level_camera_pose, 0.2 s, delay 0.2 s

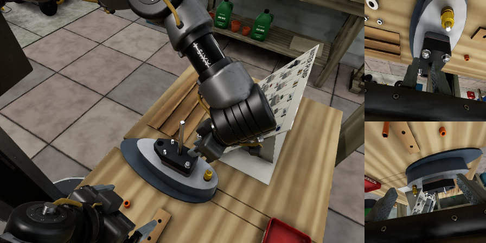R -85 477 157, 35 81 47, -80 0 60, 110. L 62 507 324, -41 88 23, -50 0 -87, 23. Base. Camera 1468, 4 77 63, 100 -5 0
R479619289535581547420500560110 L515627331459588523450500413023 B500500500

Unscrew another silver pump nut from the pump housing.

L516629331
